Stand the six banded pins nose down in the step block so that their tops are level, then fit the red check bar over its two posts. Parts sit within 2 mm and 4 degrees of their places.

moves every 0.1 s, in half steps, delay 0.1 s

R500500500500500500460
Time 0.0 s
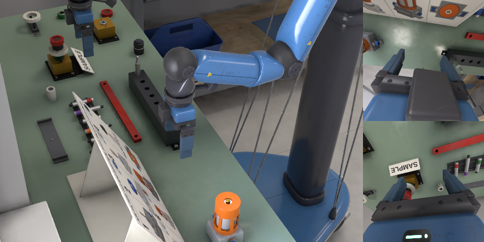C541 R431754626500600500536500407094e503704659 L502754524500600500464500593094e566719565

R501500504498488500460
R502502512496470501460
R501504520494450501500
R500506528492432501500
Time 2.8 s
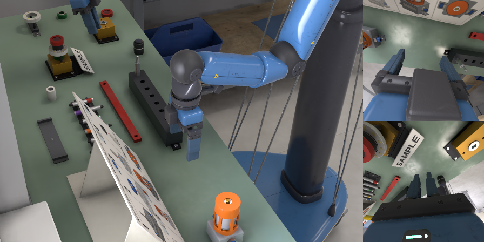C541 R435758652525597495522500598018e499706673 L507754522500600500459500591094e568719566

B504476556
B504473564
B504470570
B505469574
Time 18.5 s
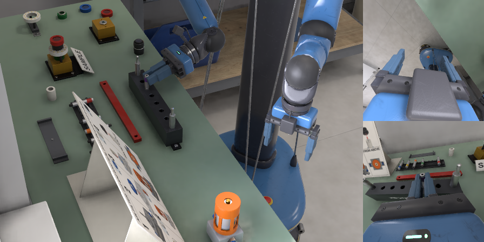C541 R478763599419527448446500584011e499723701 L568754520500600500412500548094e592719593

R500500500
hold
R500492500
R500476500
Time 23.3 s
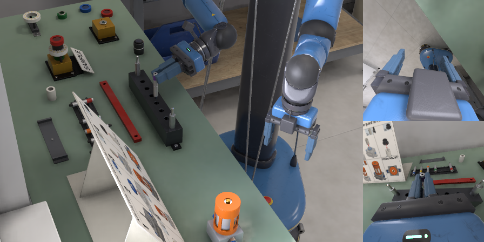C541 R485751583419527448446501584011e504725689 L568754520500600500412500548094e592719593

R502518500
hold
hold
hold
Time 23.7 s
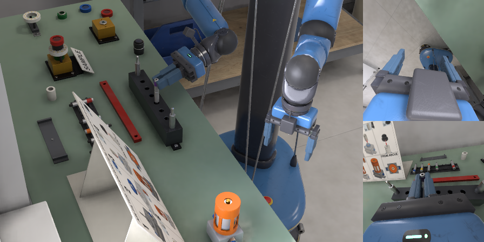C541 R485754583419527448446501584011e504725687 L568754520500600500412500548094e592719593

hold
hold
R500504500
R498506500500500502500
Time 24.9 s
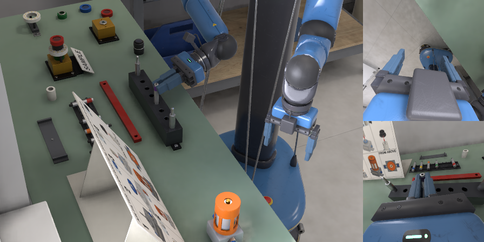C541 R485758583419526448446500584011e505726686 L568754520500600500412500548094e592719593

R500506500
R500506500
R500506500
R500506500
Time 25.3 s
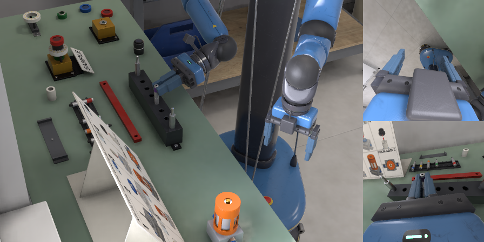C541 R485759583419526448446500584011e505726686 L568754520500600500412500548094e592719593

R500508500
R500506500
R500506500
R500506500
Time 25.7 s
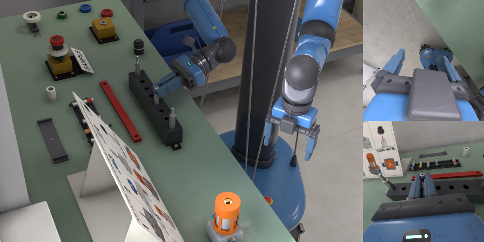C541 R485761583419526448446500584011e505726685 L568754520500600500412500548094e592719593

R500506500
R500506500
R500506500
R500506500
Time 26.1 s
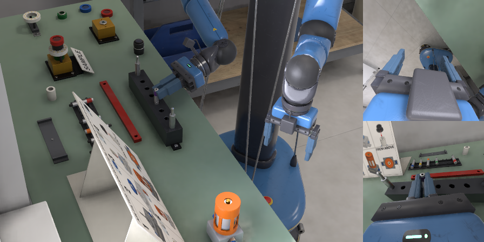C541 R485762583419526448446500584011e505726685 L568754520500600500412500548094e592719593

R500506500
R500508500
R500506500
R500506500
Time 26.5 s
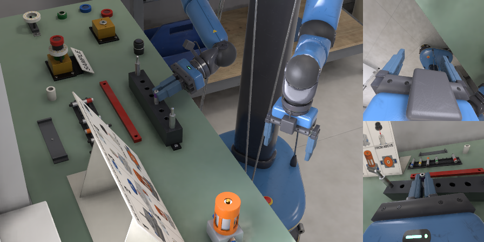C541 R485764583419526448446500584011e505726685 L568754520500600500412500548094e592719593

R500508500
R498510500
R498514500502498498500
R498500498500500500500
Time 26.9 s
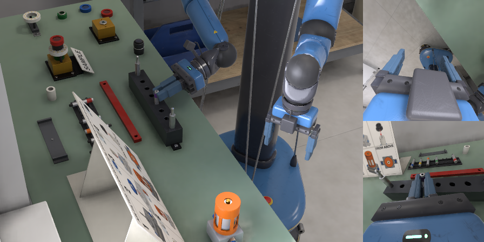C541 R485764583419525447446500584011e505726684 L568754521500600500412500548094e592719593

R498502498502500498500
hold
hold
hold
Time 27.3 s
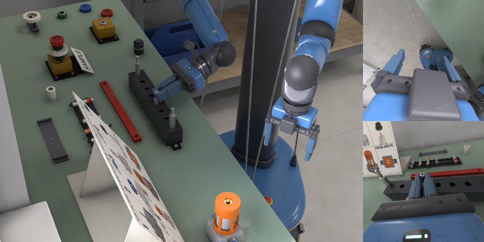C541 R485764583419526448446500584011e505726685 L568754520500600500412500548094e592719593

hold
R500502500502500500515
R498502500502500498507
hold
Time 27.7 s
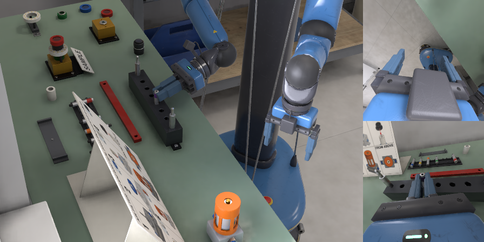C541 R485764583419526448446499584014e505726685 L568754520500600500412500548094e592719593

hold
hold
hold
hold
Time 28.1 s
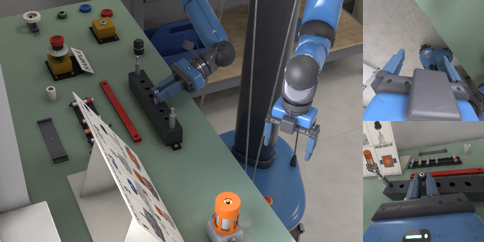C541 R485764583419527448446500584018e505726685 L568754520500600500412500548094e592719593

R500498500
R500494500
R500482500
R500468500
R498454498498502498500
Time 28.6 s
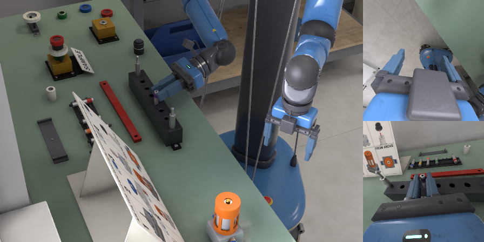C541 R485762583419527448446500584018e505726685 L568754520500600500412500548094e592719593

R493444495493508495500
R484446488482520485500
R477458481470532474500
R472476478461542465500
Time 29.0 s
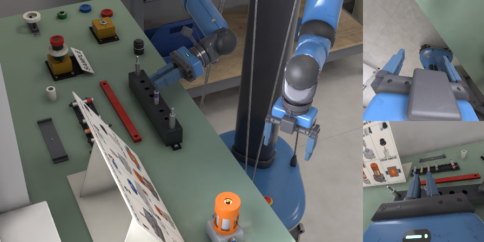C541 R483751581417528452452509587018e506726684 L568754520500600500412500548094e592719593

R470492478455548458500
R468502476453550456500
R470504476451552459500
R472504478452556461500
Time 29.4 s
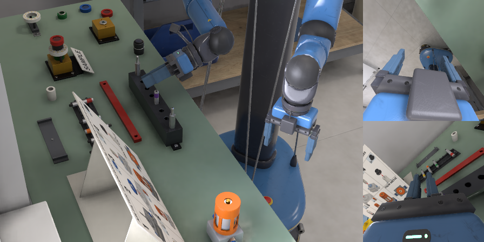C541 R477749576414541470492547588018e509726672 L568754520500600500412500548094e592719593

R472504478452558463500
R474506474452558463500
R476508473452556465500
R476512471452558465500
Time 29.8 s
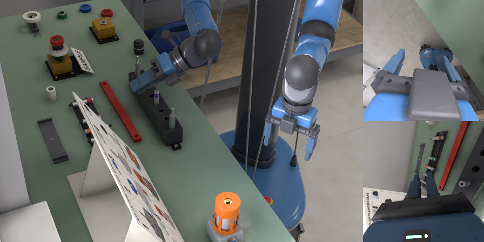C541 R471750571419558488542570557018e510723657 L568754520500600500412500548094e592719593

R475514469452558465500
R475514467452558465500
R475516467454558464500
R477518467454560464500
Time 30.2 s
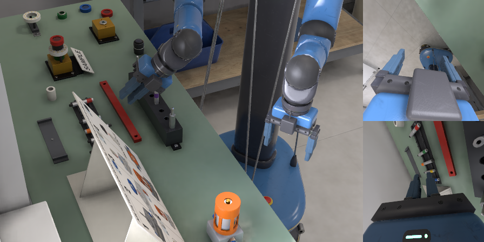C541 R465753564434575497575566504018e507720645 L568754520500600500412500548094e592719593

R479520465454560464500
R479522465456560462500
R477520465460562461500
R478520463462562463500
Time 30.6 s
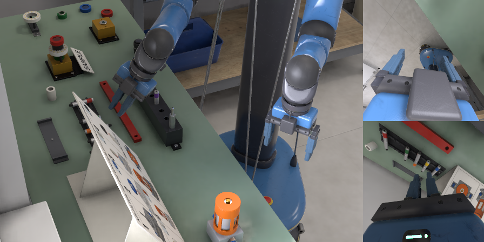C541 R460758556455589494578536449018e500716637 L568754520500600500412500548094e592719593

R480524462464560463500
R485536466469552468500
R492550471476540475500
R499552482486524484500
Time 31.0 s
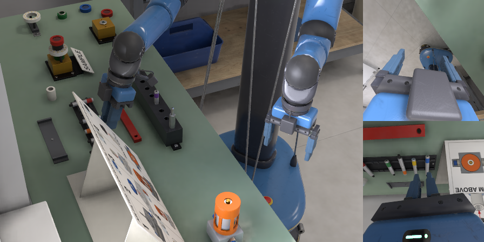C541 R456764548476596485552500414018e493712633 L568754520500600500412500548094e592719593

R505542493493510493500
R506526499
hold
R500500500
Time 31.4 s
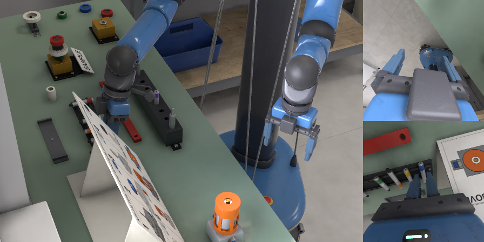C541 R456773545482596481541490409018e492712632 L568754520500600500412500548094e592719593

hold
hold
R505510503498500502500
R511520506
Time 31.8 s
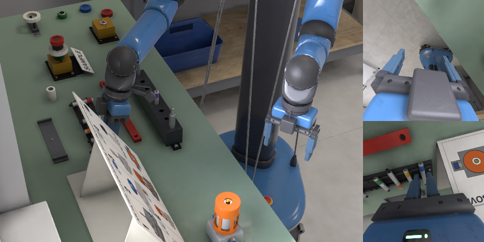C541 R456774546481596480541490410018e493712633 L568754520500600500412500548094e592719593

R513526506
R513526504
R510520503
R504512501
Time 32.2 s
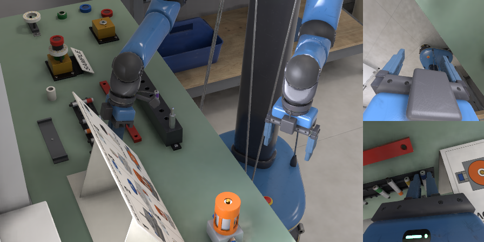C541 R459779546480596480541490410019e494713634 L568754520500600500412500548094e592719593

R502506500
hold
hold
R502504500500500500481
hold
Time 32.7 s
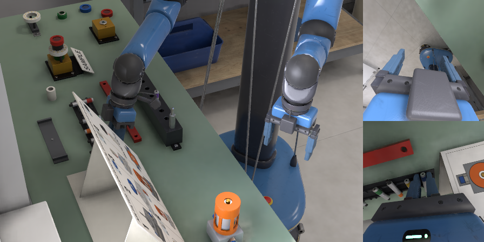C541 R459780547480596480541490410018e494713634 L568754520500600500412500548094e592719593

hold
hold
hold
hold
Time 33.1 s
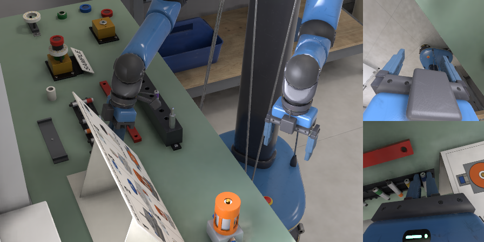C541 R458780547479596481541491409012e494713634 L568754521500600500412500548094e592719593

R503504493
hold
hold
R501486496
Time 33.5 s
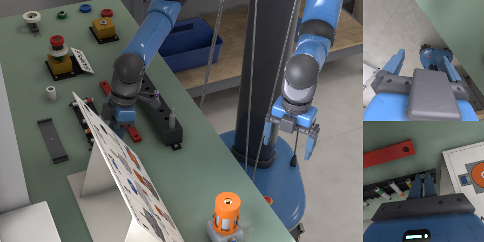C541 R458780547480596481541490409011e494713634 L568754521500600500412500548094e592719593

R502468498500498498500
R501448506503492504500
R501440520508486511500
R505442534515474518500
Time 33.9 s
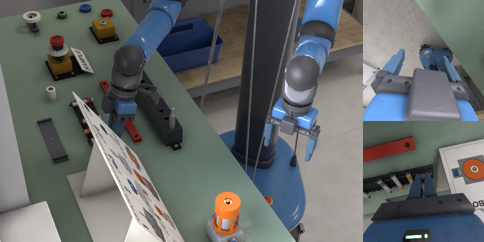C541 R459772548479596481545492411011e494714635 L568754520500600500412500548094e592719593

R510450541520462523500
R513460547527450530500
R511468549534442537500
R511470549538440539500
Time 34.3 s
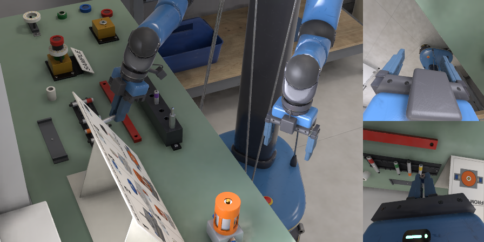C541 R461761559462592489573522435011e500718643 L568754520500600500412500548094e592719593

R513468549540442539500
R511466549540442539500
R511466549542442538500
R512466551546444538500
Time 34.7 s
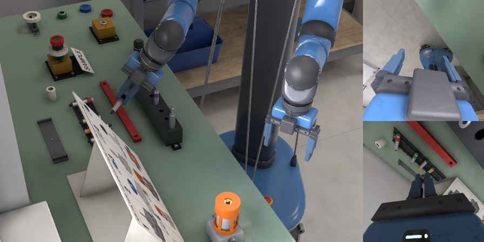C541 R464755568444582493581554477011e504721649 L568754520500600500412500548094e592719593

R513468549546446538500
R515470548548446537500
R515474546548446537500
R514478542548448535500
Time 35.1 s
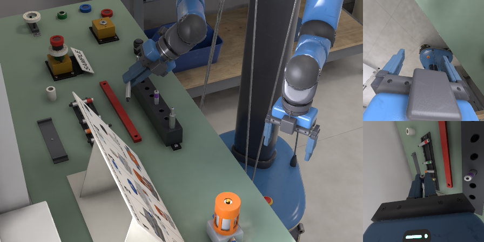C541 R467747580424564491557573538011e508725664 L568754520500600500412500548094e592719593

R514482540548448535500
R516484538548446535500
R515486534548446535500
R517486532546448538500
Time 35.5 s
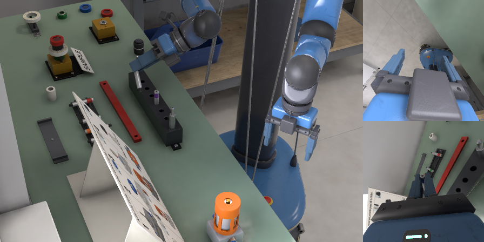C541 R470744587415549480520564574011e508726675 L568754520500600500412500548094e592719593

R517488532546450540500
R519490530547450542500
R519492530547452542500
R518504528542458538500
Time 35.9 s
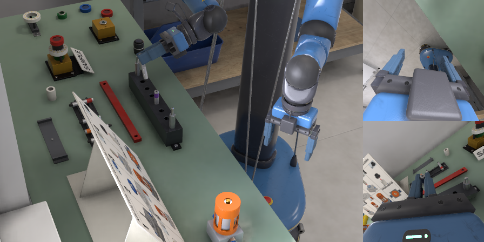C541 R474741594414534462472532591011e504725692 L568754520500600500412500548094e592719593

R516520524535464531500
R511538517526474523500
R507550509514484512500
R505548503507494505500
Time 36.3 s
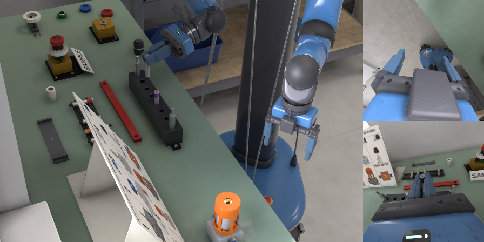C541 R477747599418527449447502585011e499722703 L568754520500600500412500548094e592719593

R502538502502498502500
R500522502
hold
R500500500
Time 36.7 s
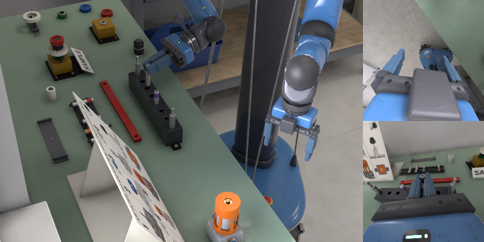C541 R478754599419526447445500584011e498722704 L568754520500600500412500548094e592719593

hold
hold
R500500500
R500504500
R502508502
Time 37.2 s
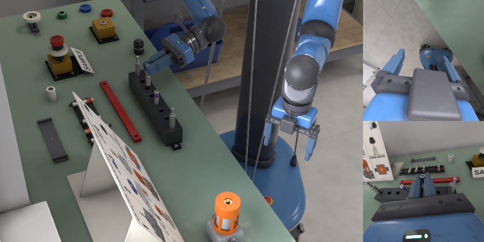C541 R478754599419526447445500584011e499722703 L568754520500600500412500548094e592719593

R502508502
R502512502500500500500
R500516502
R502516502
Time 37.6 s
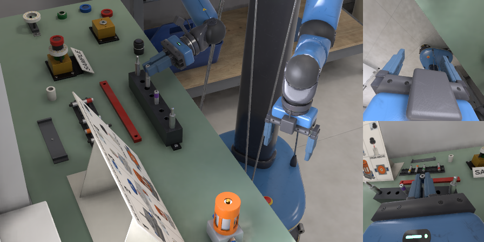C541 R478755599419525447446500584011e499722703 L568754520500600500412500548094e592719593

R502512502
R500500500500500500500
R500500500502500498500
hold
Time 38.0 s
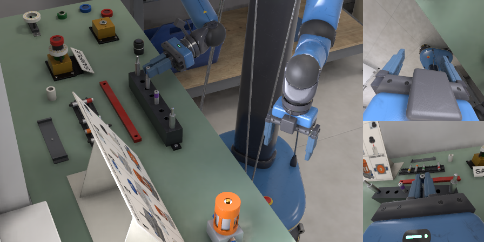C541 R478756599419524447446500584011e499722702 L568754520500600500412500548094e592719593

hold
hold
hold
hold
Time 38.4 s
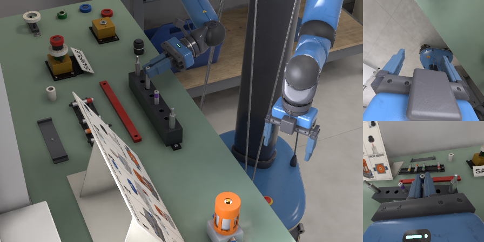C541 R478756599419525447446500584011e499722703 L568754520500600500412500548094e592719593

R502502502502500498500
R500506502
R501510504500500498500
R501514504
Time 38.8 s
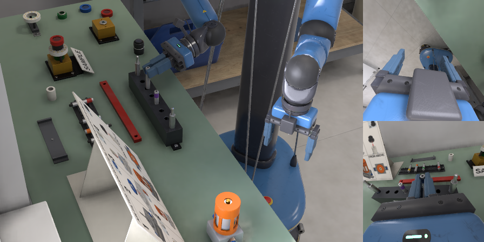C541 R478756599419524447446500584011e499722703 L568754520500600500412500548094e592719593

R500500500500500500500
R500500500504500497500
hold
hold
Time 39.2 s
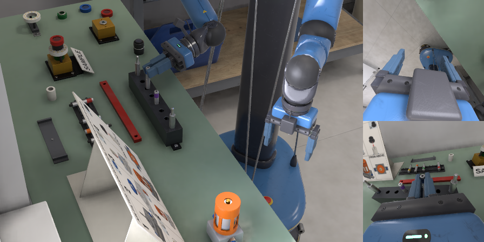C541 R478756599419525447446500584011e499722703 L568754520500600500412500548094e592719593

hold
hold
hold
R500498502502500498500
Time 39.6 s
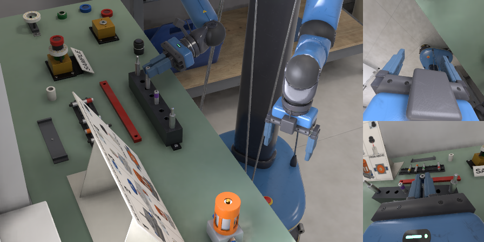C541 R478756599419524447446500584011e499722703 L568754520500600500412500548094e592719593

R500494500
R498494500502502498500
R498496498
R498498498
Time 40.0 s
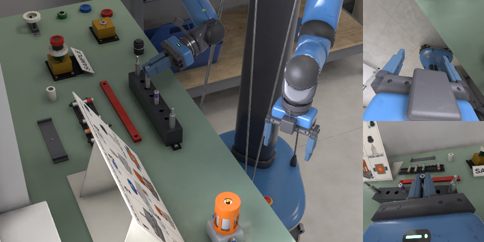C541 R477756599419526448446500584011e499722703 L568754520500600500412500548094e592719593

R498502498
R498506500
R500506500
R500508500
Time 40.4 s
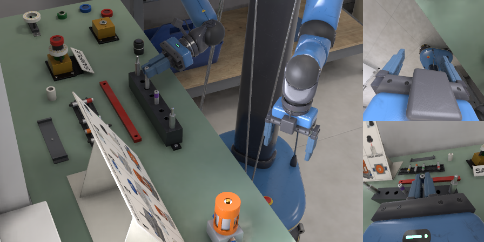C541 R477756599419526448446500584011e499722703 L568754520500600500412500548094e592719593

R500510502
R500510502
R500510502
R500512502
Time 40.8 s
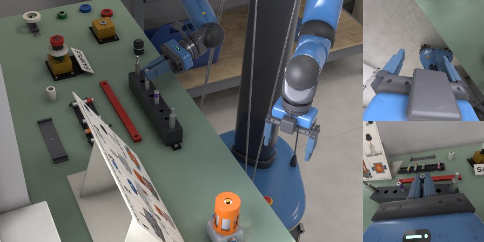C541 R477759599419526448446500584011e499722702 L568754520500600500412500548094e592719593

R502512502
R502510502
R500510502
R500510502
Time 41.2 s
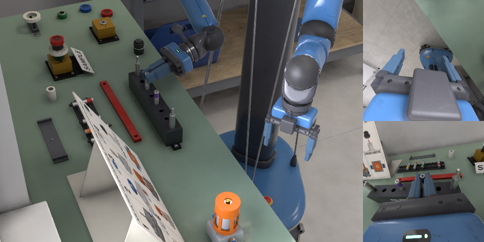C541 R477761599419526448446500584011e500723701 L568754520500600500412500548094e592719593

R502510502
R502510502
R502508502
R502506502
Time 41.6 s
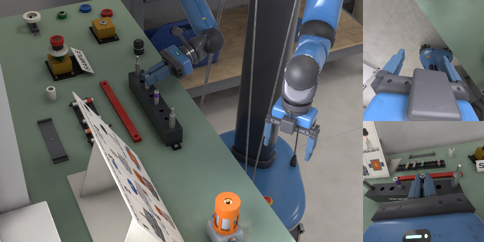C541 R477763599418526448446500584011e500723701 L568754520500600500412500548094e592719593

R502506502
R502506502
R502508502
R500510502
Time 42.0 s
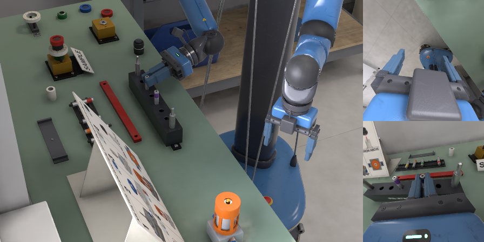C541 R477764599418525448446500584011e500723700 L568754520500600500412500548094e592719593

R500500500500500500500
R500500500502500498500
hold
hold
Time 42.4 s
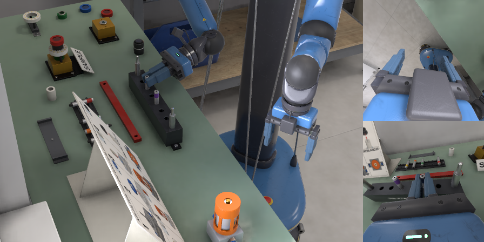C541 R477764599418526448446500584011e500723700 L568754520500600500412500548094e592719593

hold
hold
R500500502500500500514
R502500502502500500507
hold
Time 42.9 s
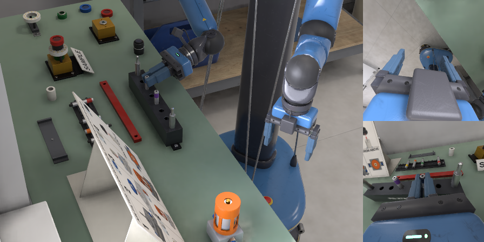C541 R477764599418525448446500584011e500723700 L568754520500600500412500548094e592719593

hold
hold
R500498500
R500494500
